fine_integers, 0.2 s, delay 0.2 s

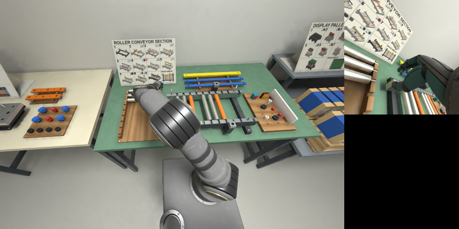R 542 191 938, 29 -16 -94, 84 -44 33, 28, tips 13 19 104, 20 60 105, 6 59 106. Base. Camera 11 154 1466, 57 -4 -82, -7 -100 0
54211,19135,93756,24290,14713,2466,2794,1298,1909,10433,1958,5993,10500,571,5933,10552,0,0,0

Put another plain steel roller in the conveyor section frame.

57584,30135,89541,20726,19869,3471,2828,1311,1858,10435,1956,5992,10547,568,5875,10550,1,0,0
